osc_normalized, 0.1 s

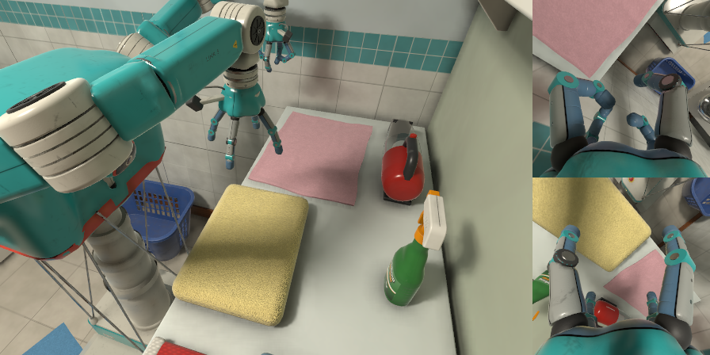R 411 75 226, 0 0 -100, 0 100 0, 126, tips 0 -73 123, 72 0 123, 0 72 123, -72 0 123. L 348 480 231, -1 0 -100, -8 -100 0, 45, tips 0 31 120, 19 0 91, 0 -27 117, -20 0 91. Camera 609 -388 568, -23 72 -66, 95 31 0

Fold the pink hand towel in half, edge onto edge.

[0.000, 0.000, 0.000, 0.000, 0.000, 0.000, -1.00, 0.000, 0.000, 0.000, 0.000, 0.000, 0.000, 0.000, 0.000, 0.000, 0.000, 0.000, 0.000, 0.036, 0.064, -0.070, 0.008, 0.018, -0.109, 0.21, 0.000, 0.000, 0.000, 0.000, 0.000, 0.000, 0.000, -0.006, 0.006, 0.000, 0.000, 0.000]
